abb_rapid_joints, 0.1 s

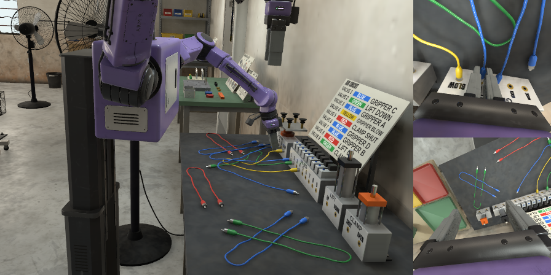R joints 170 32 42 105 4 -109 78, 390 -163 459, 0 0 -100, 0 100 0, 94. L joints 124 74 24 99 -83 -50 48, 493 471 43, 27 5 -96, -16 99 0, 12. Torso joints 831. Base. Camera 305 -1079 541, -6 95 -30, 100 8 5
T_ROB_R: MoveAbsJ [169.8,32.0,42.2,105.1,4.5,-108.8,78.2], vmax, fine, tool0;
T_ROB_R: g_MoveTo 94.0;
T_ROB_L: MoveAbsJ [124.4,73.7,23.8,98.9,-82.6,-49.8,47.6], vmax, fine, tool0;
T_ROB_L: g_MoveTo 11.9;
Set_torso [830.6];
Set_base [0.0,0.0,0.0];

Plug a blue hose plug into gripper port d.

T_ROB_R: MoveAbsJ [169.6,31.9,42.2,105.0,4.5,-108.8,78.2], vmax, fine, tool0;
T_ROB_L: MoveAbsJ [123.8,73.0,24.1,98.2,-82.1,-49.3,47.2], vmax, fine, tool0;
T_ROB_L: g_MoveTo 0.4;
